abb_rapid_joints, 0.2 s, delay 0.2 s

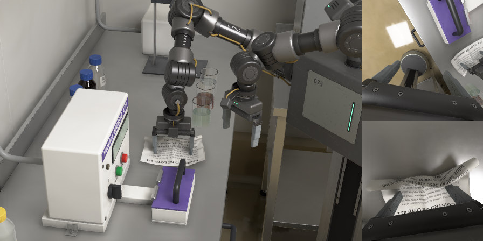R joints -55 140 37 115 -54 12 105, 475 -348 13, 0 0 -100, -78 62 0, 108. L joints 148 -14 -129 91 -30 54 -155, 452 -61 219, 0 0 -100, 0 -100 0, 110. Torso joints 685. Camera 1494 998 1135, -53 -68 -51, -80 60 3
T_ROB_R: MoveAbsJ [-55.0,139.5,37.3,115.1,-54.0,12.4,104.7], vmax, fine, tool0;
T_ROB_R: g_MoveTo 108.2;
T_ROB_L: MoveAbsJ [147.6,-13.8,-129.3,90.9,-29.6,54.4,-154.7], vmax, fine, tool0;
T_ROB_L: g_MoveTo 110.0;
Set_torso [684.6];

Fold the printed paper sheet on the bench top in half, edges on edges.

T_ROB_R: MoveAbsJ [-53.0,139.5,37.3,115.8,-54.8,13.7,105.0], vmax, fine, tool0;
T_ROB_R: g_MoveTo 109.6;
T_ROB_L: MoveAbsJ [147.6,-13.8,-129.2,90.8,-29.6,54.4,-154.7], vmax, fine, tool0;
